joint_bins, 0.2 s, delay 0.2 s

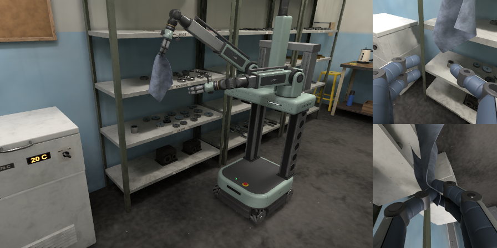R joints 18 122 256 0 -99 -86, 687 -374 1247, 36 -11 -93, 37 93 3, 0, tips 0 -5 146, 12 3 148, -12 4 147. L joints -16 88 36 71 -43 12, 613 -159 1043, 51 -82 -25, -85 -53 0, 43, tips 0 31 145, 12 -29 146, -12 -29 146. Torso joints 610. Camera 1621 976 1442, -60 -70 -38, -77 64 2

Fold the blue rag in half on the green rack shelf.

128 128 128 128 128 128 0 128 128 128 128 128 128 128 128 128 128 121 153 156 108 105 69 128 128 128 128 128 128 128 128 128 128
